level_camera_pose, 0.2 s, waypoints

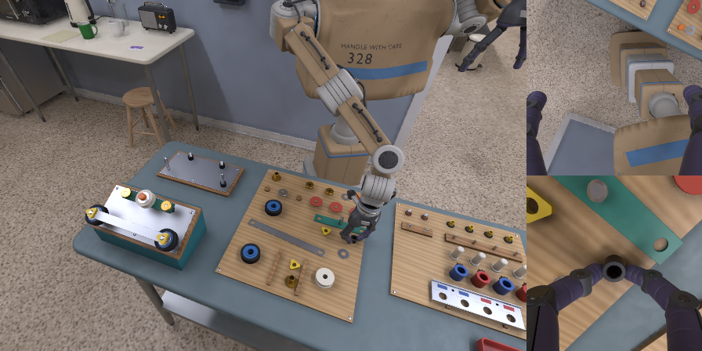R 280 749 471, 0 100 0, 96 0 28, 16, tips 0 -17 145, 0 16 146. L 576 312 702, 0 100 0, -99 0 -11, 126, tips 0 75 146, 0 -74 147. Base. Camera 1653, 0 71 70, 100 0 0
R570687368500600500596500528016t500500500i500500500 L644578426500600500401500489126t500500500i500500500 B500500500

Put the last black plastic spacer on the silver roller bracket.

R570686368500600500596500528001t500505498i500492498
